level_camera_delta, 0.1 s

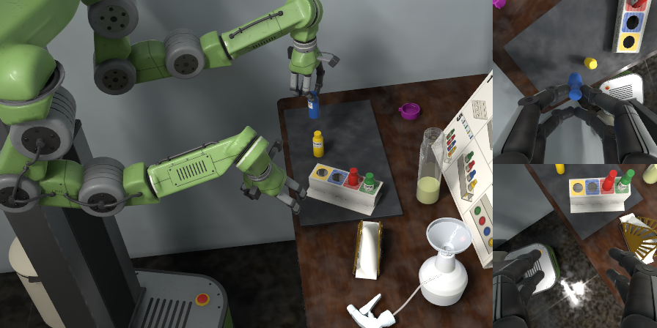R -61 1190 1101, 18 93 32, 87 0 -49, 100, tips 18 -58 146, 18 58 146, -18 58 147, -18 -58 147. L 36 1172 1452, 0 100 1, -49 0 -87, 12, tips 18 14 146, 18 -14 146, -18 -7 143, -18 6 143. Base. Camera 1358, -8 70 71, 99 11 0

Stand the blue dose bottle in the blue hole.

R500500500500500500501i500500500m500500500r500500500 L522499451499500500488t500490496i500514494m500505497r500494498 B500500500
